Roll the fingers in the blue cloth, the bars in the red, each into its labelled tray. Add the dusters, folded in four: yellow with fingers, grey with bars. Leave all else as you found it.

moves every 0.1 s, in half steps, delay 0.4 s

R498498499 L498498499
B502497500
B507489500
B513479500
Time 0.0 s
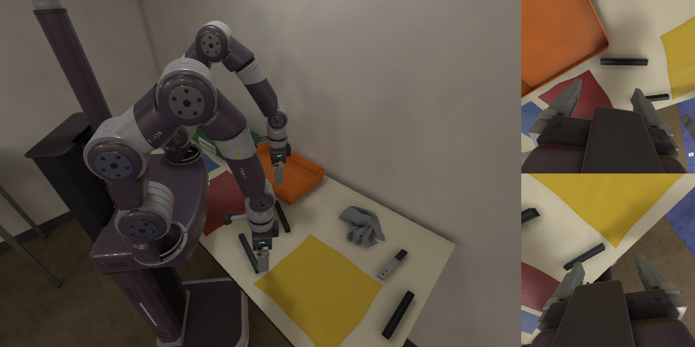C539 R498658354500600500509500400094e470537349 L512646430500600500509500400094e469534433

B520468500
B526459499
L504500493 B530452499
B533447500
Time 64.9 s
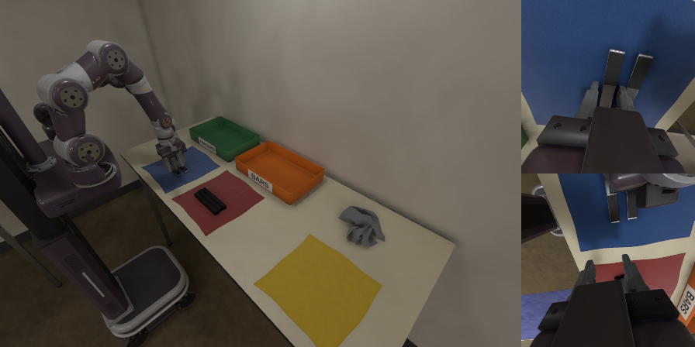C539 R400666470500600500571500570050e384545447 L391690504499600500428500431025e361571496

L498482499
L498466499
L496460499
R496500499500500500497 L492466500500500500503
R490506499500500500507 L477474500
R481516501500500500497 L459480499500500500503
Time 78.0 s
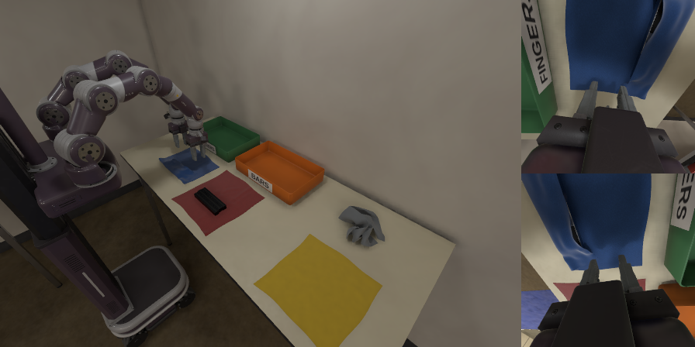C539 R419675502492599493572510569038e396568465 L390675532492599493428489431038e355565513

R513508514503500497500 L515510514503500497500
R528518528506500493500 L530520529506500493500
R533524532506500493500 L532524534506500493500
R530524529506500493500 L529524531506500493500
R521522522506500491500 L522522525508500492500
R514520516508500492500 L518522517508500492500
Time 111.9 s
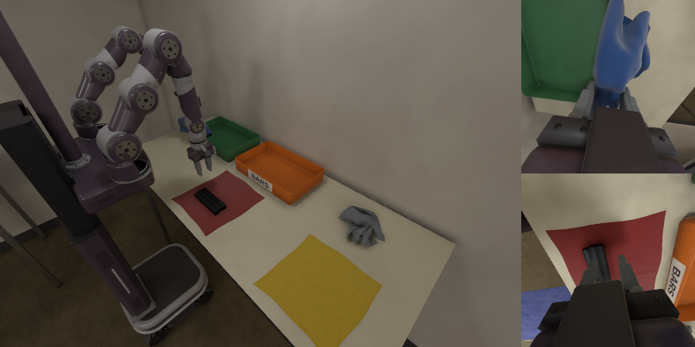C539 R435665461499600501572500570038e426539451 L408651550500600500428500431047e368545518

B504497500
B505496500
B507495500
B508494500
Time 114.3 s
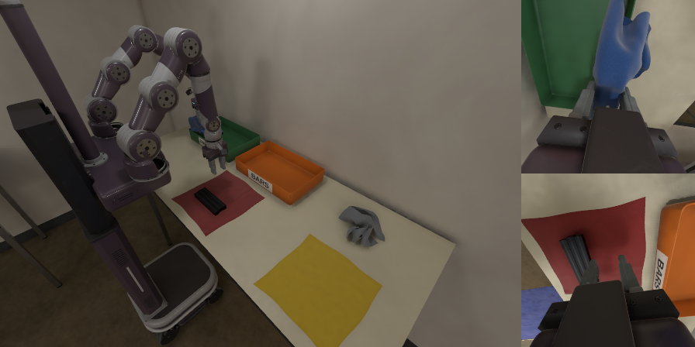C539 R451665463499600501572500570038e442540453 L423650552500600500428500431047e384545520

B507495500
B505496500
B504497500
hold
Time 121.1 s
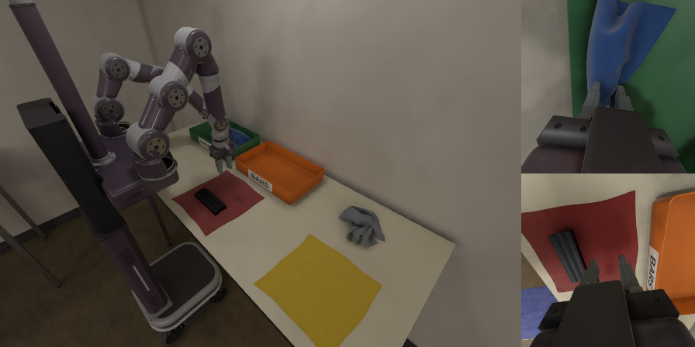C539 R457666464499600501572500570038e448539454 L448680571539584537439554442030e389580520

L482508483486500513500e543466534
Re503500503 L482508483486498513500e545466539
Re499500502 L481508485488498513500e537476531
L479506486490500514500e524486519
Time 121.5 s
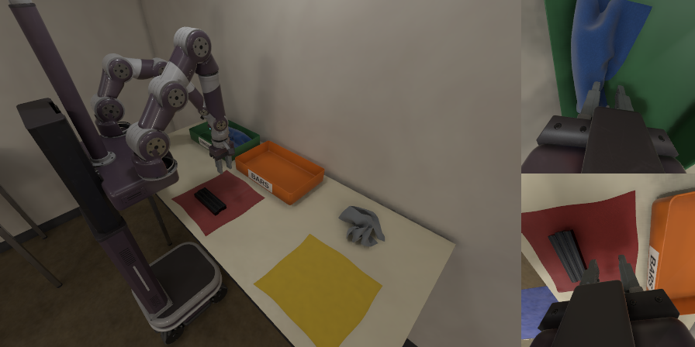C539 R457665464499600501572500570038e448539454 L444682568532589531435545438030e394574524

L479504484488500513500e508498508
L482504481486500513500e503506505
L486504482487502511500e501508502
L486506484489502511500e503510505
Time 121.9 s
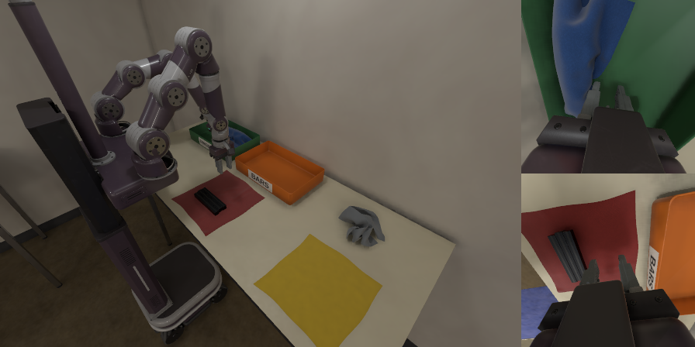C539 R457666464499600501572500570038e448539454 L441684565524594523432534435030e400569530

L484508483489500511500e503510505
L484506483489500511500e503510503
L484506483489500511500e503512503
L485504486489500511500e503514505
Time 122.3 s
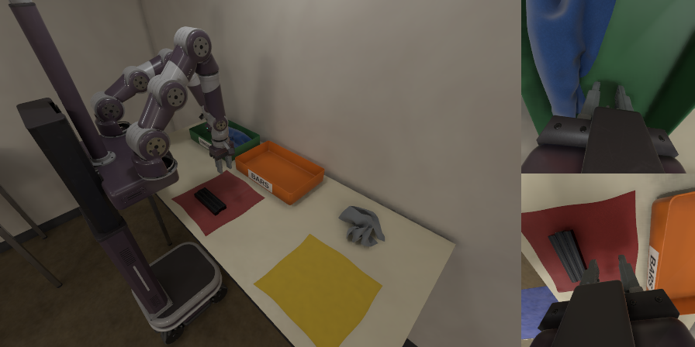C539 R457665464499600501572500570038e448539454 L437685561515598515429521432030e401569531

L490502489491500510500e503512503
Le501508502
L499498498498500501500
hold
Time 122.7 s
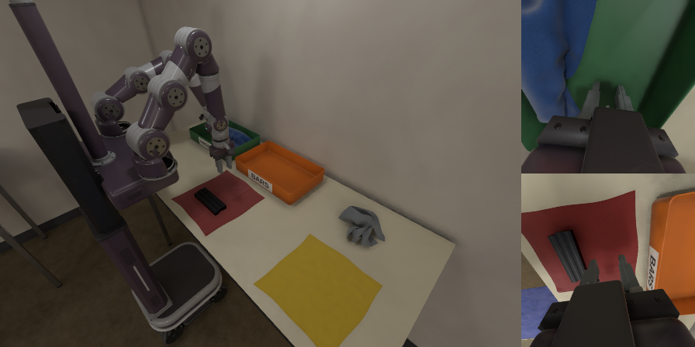C539 R457666464499600501572500570038e448539454 L434687558507600506428509431030e402570531

L498498499
hold
hold
L500478500500500500510
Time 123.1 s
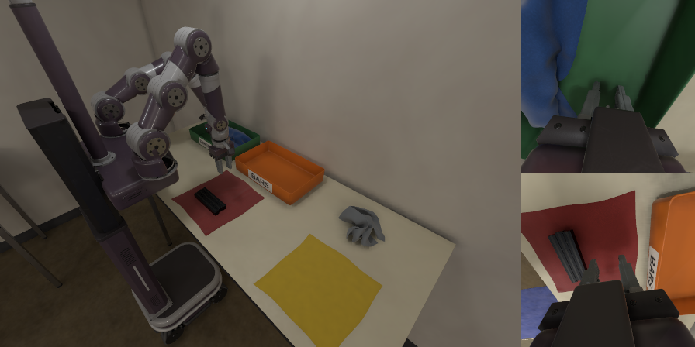C539 R457665464499600501572500570038e448539454 L433688557502600502428503431030e402572532

L502458501499500502520
L502450501
L501454502498500501510
L502454507497500503500
L504456509497500503507
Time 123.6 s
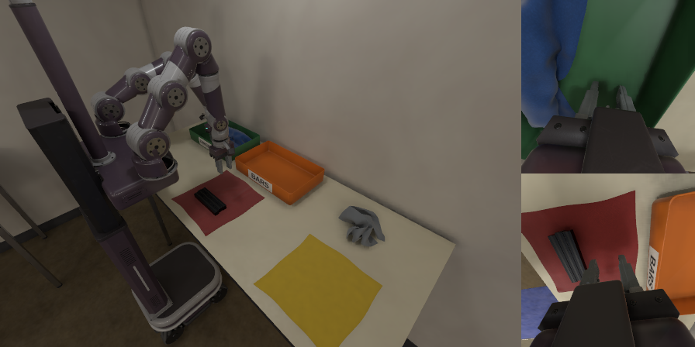C539 R457665464499600501572500570038e448539454 L433687557502600502428503431040e402571531

L507458519
L510460532500500500508
L512460547
L514464557500500500508
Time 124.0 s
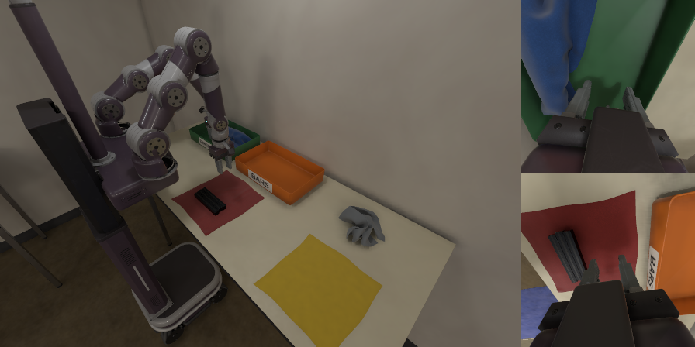C539 R457665464499600501572500570038e448539454 L434677558501600500428501431060e400565530

L514466562
L513470559500498500507
L510476546
L506482531
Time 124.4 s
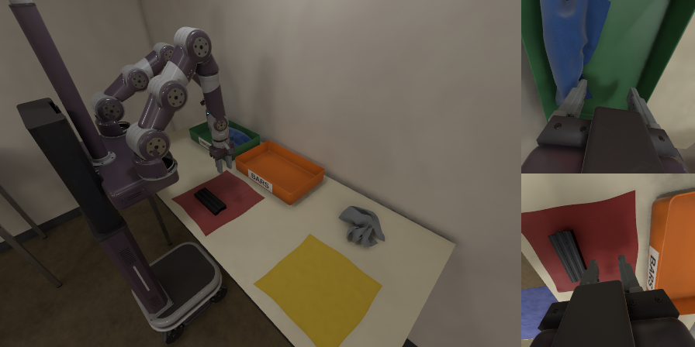C539 R457665464499600501572500570038e448539454 L436668564500600500428500431075e398563531

L502490515
hold
hold
hold
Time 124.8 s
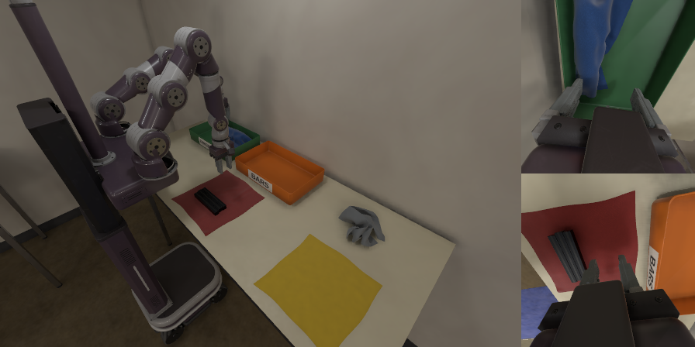C539 R457665464499600501572500570038e448539454 L439662577500600499428499431090e397568536

hold
L516506494502500499496
L534514488505500495492
L541518486505500495500
L539520488505502495488
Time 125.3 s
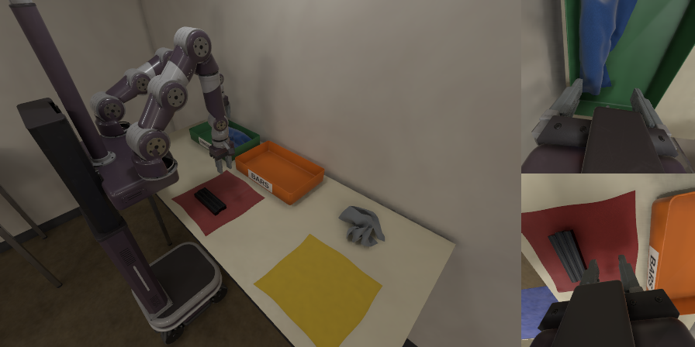C539 R457665464499600501572500570038e448539454 L439661578500600500428500431090e397569536

L534522488506500493500
L529524491504500493484
L522524494503500495500
L516524496505500495500
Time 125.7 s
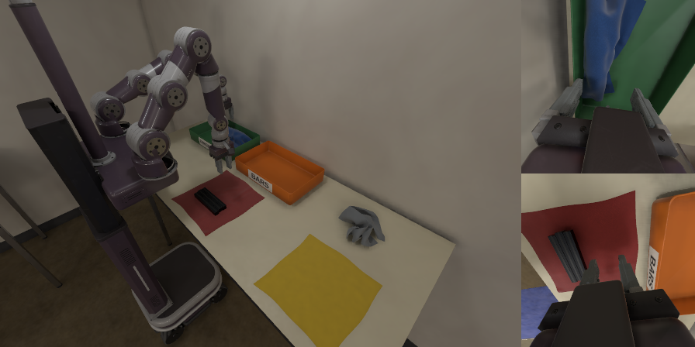C539 R457665464499600501572500570038e448539454 L446665577502600503428503431090e401573535

L509528498
L504530499
L500534500501500498500
L500536500
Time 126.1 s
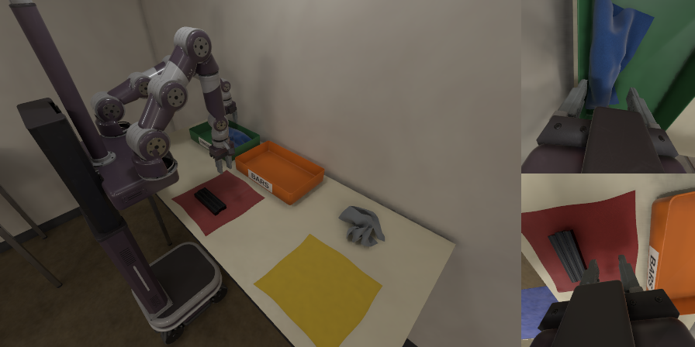C539 R457665464499600501572500570038e448539454 L452669575505600505428508431074e403576534

L500534500
L500532500
L498528499
L496526499
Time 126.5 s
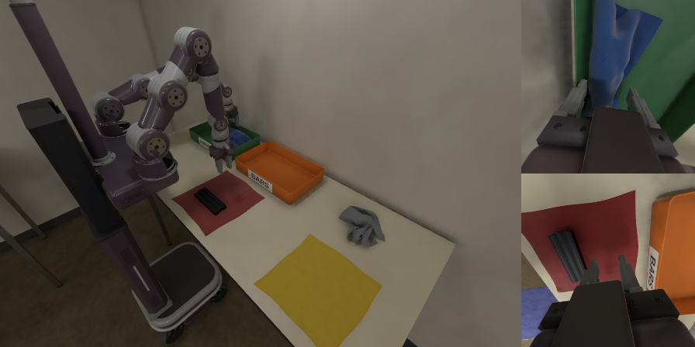C539 R457665464499600501572500570038e448539454 L453676575507600507428510431074e404581534

L497522497
L499518498
L499514498
L497510497
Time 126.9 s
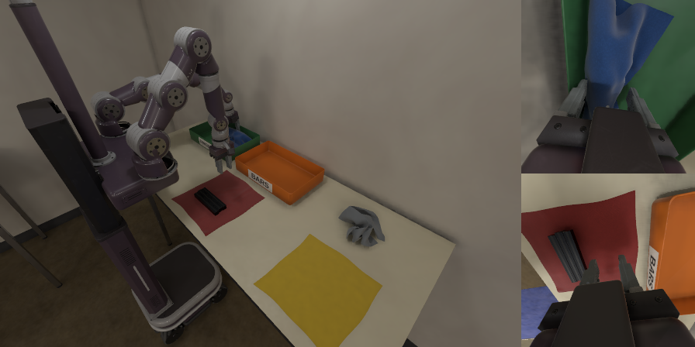C539 R457665464499600501572500570038e448539454 L454683576507600507428510431074e405587535

hold
hold
hold
hold
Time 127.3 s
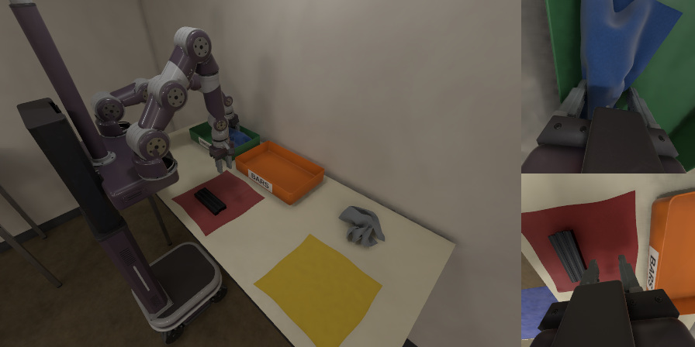C539 R457665464499600501572500570038e448539454 L453688575507600507428510431074e405591535

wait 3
L498498499
L496500499498500501497
L494502500495500505508
L492504500494500507500
L492506500494500507500
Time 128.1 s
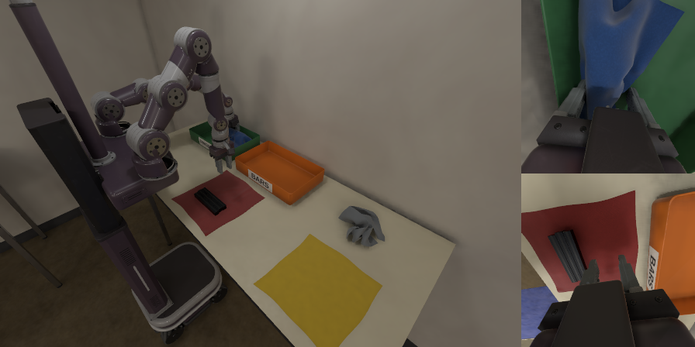C539 R457665464499600501572500570038e448539454 L453688575507599507428510431074e405591535

L494504498495500505500
L495502497495500505500
hold
L497498497499500502500
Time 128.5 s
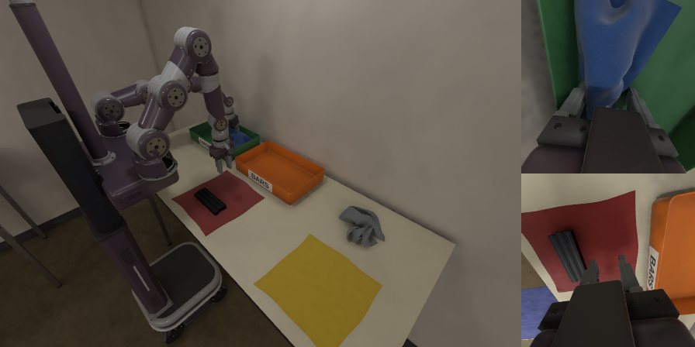C539 R457665464499600501572500570038e448539454 L452689576503600503428505431072e405595536

hold
hold
L498498499
hold
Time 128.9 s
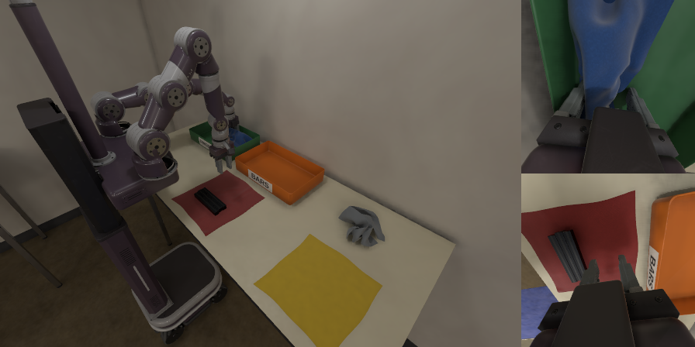C539 R457665464499600501572500570038e448539454 L452690575501600501428501431072e405598536

hold
L500498500500500500494
hold
L500498500
L500498500500500500494
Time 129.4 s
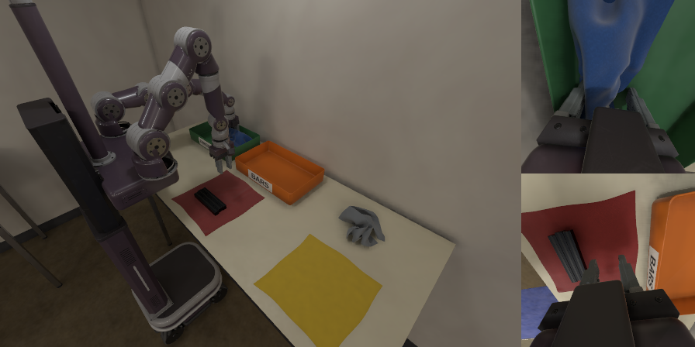C539 R457665464499600501572500570038e448539454 L452690575501600501428501431072e405598536

hold
L498498499500500500494
hold
hold
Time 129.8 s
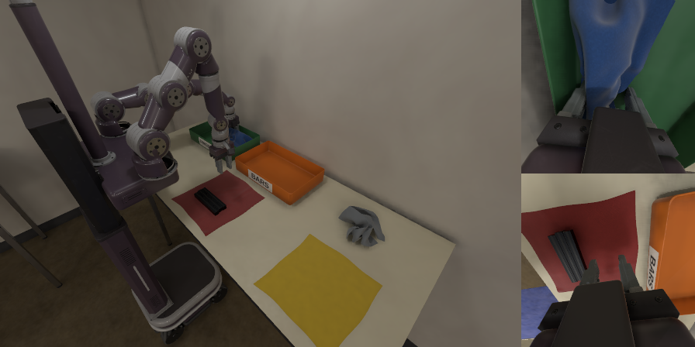C539 R457665464499600501572500570038e448539454 L452690576501600501428501431060e405599536

hold
L496498499501500498494
hold
L497498497500500500500
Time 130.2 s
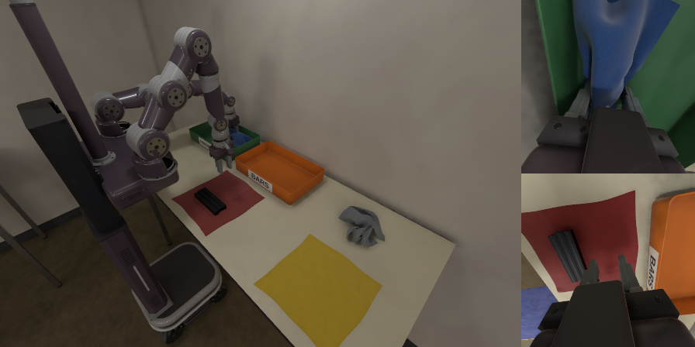C539 R457665464499600501572500570038e448539454 L452690576500600501428501431054e405600536

L499498498
L499498498500500500494
hold
L496498499500500500494
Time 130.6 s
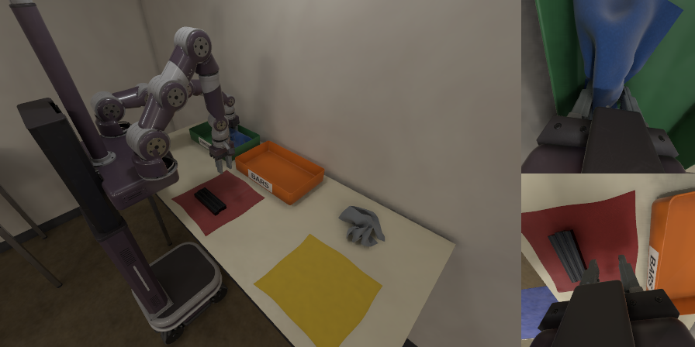C539 R457665464499600501572500570038e448539454 L452690576501600501428501431048e405599536

hold
L499498498500500500495
L499498498
hold
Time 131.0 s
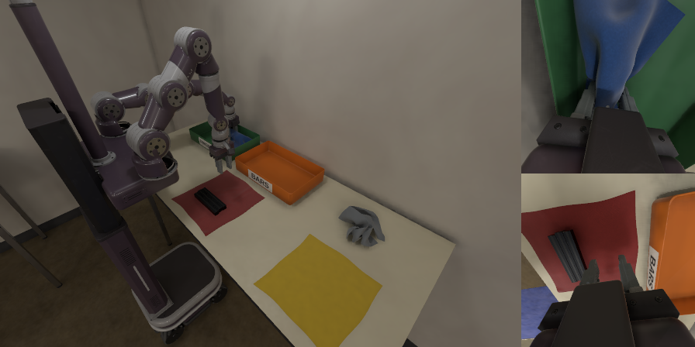C539 R457665464499600501572500570038e448539454 L452690576501600501428501431042e405599536

hold
L497498497500500500494
hold
L498498499500500500494
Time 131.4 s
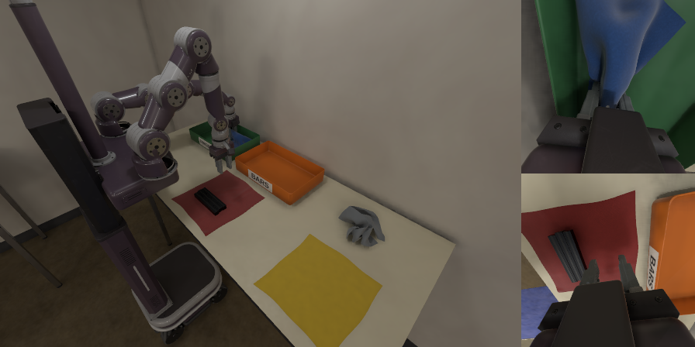C539 R457665464499600501572500570038e448539454 L452690576501600500428501431031e405600536

hold
L497498497500500500494
L497498497
L499498498501500498494
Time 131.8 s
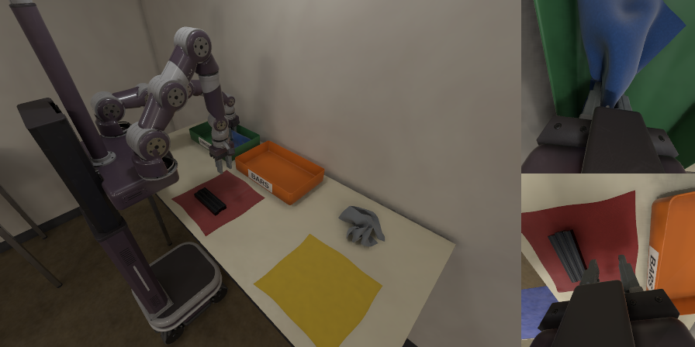C539 R457665464499600501572500570038e448539454 L452690576501600500428501431026e405599536

hold
hold
hold
hold
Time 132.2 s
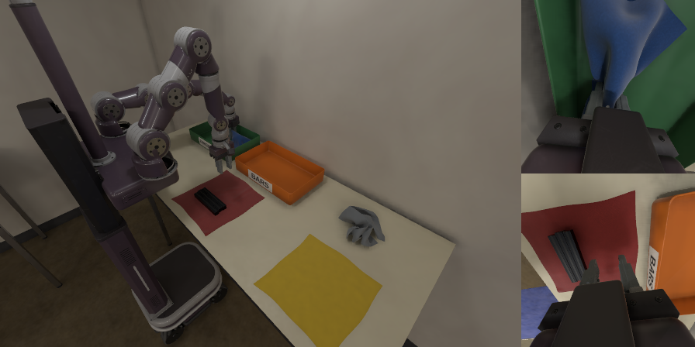C539 R457665464499600501572500570038e448539454 L452690576501600500428501431021e405600536

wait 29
L499492498502500501500
L501484498502500499500
L499478498503500497500
L496478499
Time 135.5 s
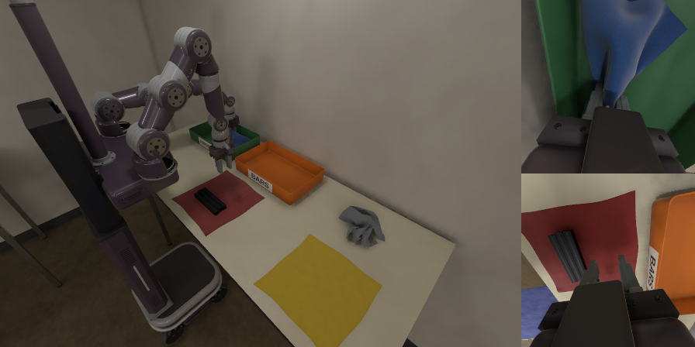C539 R457665464499600501572500570038e448539454 L452690576501600501428501431021e405599536

L494476498502500499500
L497474497503500497500
L499472498506500491500
L501470498511500489500
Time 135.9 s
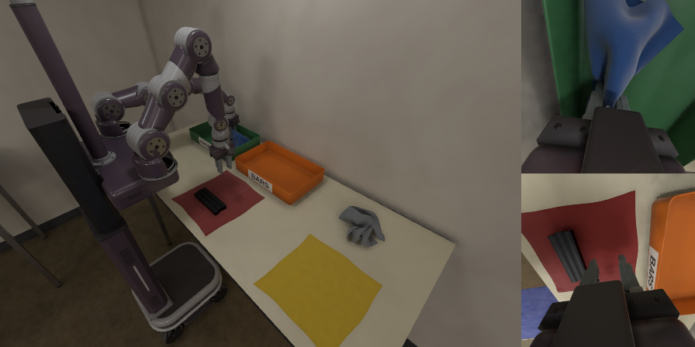C539 R457665464499600501572500570038e448539454 L452688576502600502428503431021e405595536

L498468499514500487500
L497466497514500485500
L496464499514500485500
L499468498514500485500
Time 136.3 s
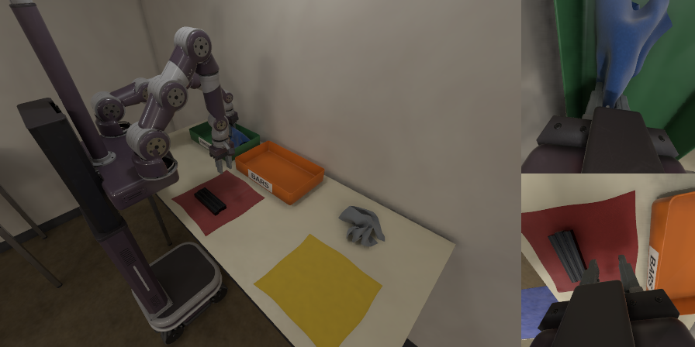C539 R457665464499600501572500570038e448539454 L452682576507600506428509431021e404584535

L501470498514500485500
L500472500514500485500
L501478504515500483500
L502482507517500482500
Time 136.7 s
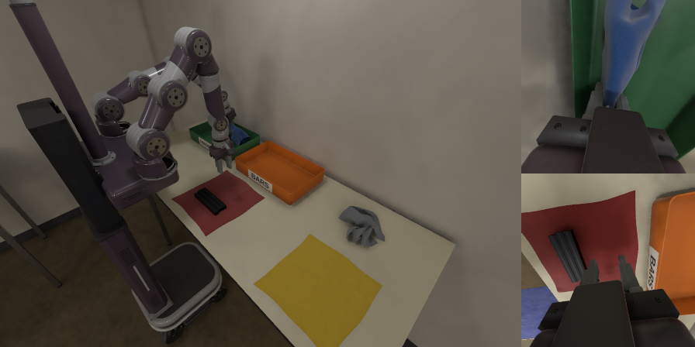C539 R457665464499600501572500570038e448539454 L452677576516598515430522432021e402575533

L504484507519500482500
L507486506517500482500
L504490499512500487500
hold
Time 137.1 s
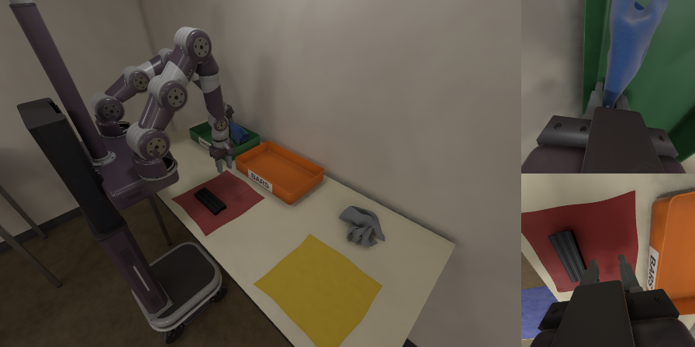C539 R457665464499600501572500570038e448539454 L453672577527593526433537436021e400568531

L495498495
L497500497500500500500
hold
hold
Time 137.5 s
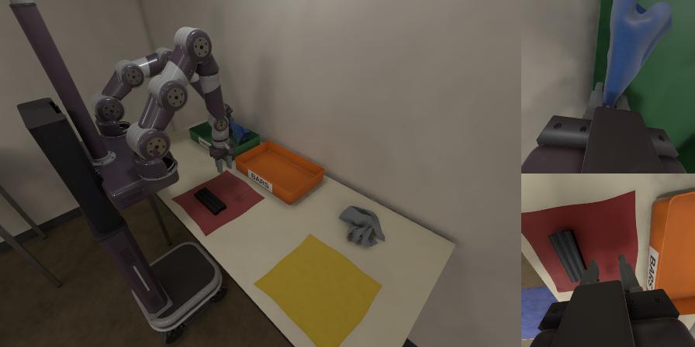C539 R457665464499600501572500570038e448539454 L454670578537586535438551441021e397568528

L497498497
hold
hold
hold
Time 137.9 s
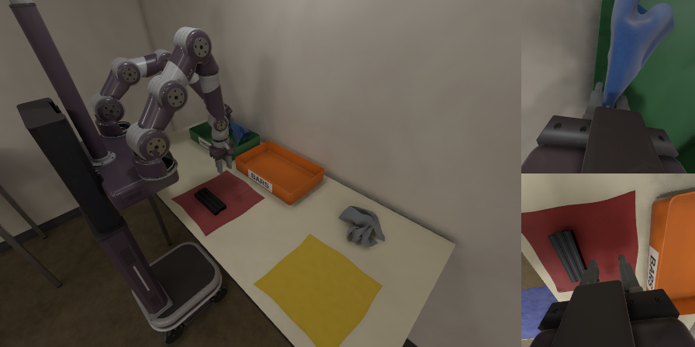C539 R457666464499600501572500570038e448539454 L454670578538585536438552441021e396568527

hold
hold
L499512498
L502526499498500501500
